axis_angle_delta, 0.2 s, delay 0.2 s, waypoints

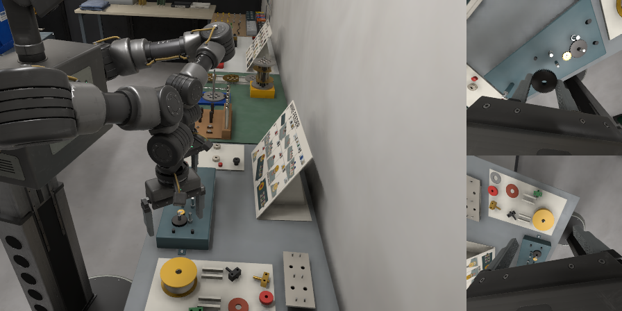R 491 -170 1122, 0 0 -100, -71 -71 0, 110. L 394 151 1021, 0 1 -100, -55 -84 0, 47. Camera 752 -735 1705, -19 82 -54, 97 25 4

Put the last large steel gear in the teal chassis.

right position: 0.0 0.0 0.0; rotation: -0.91 -0.39 0.14 0.2
left position: -0.6 -3.6 -3.0; rotation: -0.08 0.04 -1.00 3.2; gripper: 4.2
